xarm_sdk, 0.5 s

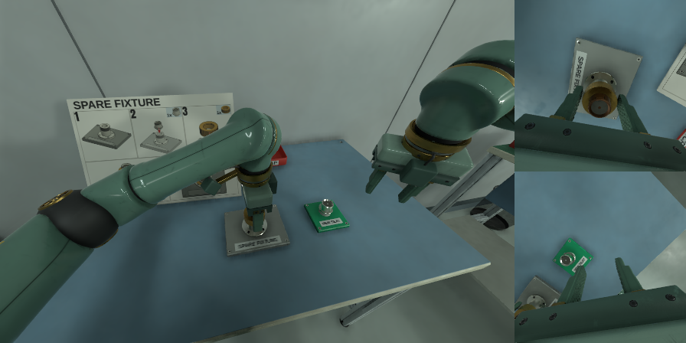R 389 -336 142, 14 -11 -98, -61 -79 0, 50. L 451 -67 59, 0 0 -100, 100 1 0, 57. Base. Camera 204 -19 401, 75 -17 -64, -22 -98 0
right.set_servo_cartesian([389.1, -335.7, 142.0, -180.0, -10.1, -37.8])
right.set_gripper_position(387)
left.set_servo_cartesian([451.4, -66.7, 59.2, -179.8, -0.1, 90.5])
left.set_gripper_position(444)
base.move(0.0, 0.0, 0.0)

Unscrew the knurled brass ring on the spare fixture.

left.set_servo_cartesian([451.0, -67.1, 59.5, -179.8, 0.0, 90.7])
left.set_gripper_position(302)
base.move(0.2, 0.1, 0.0)
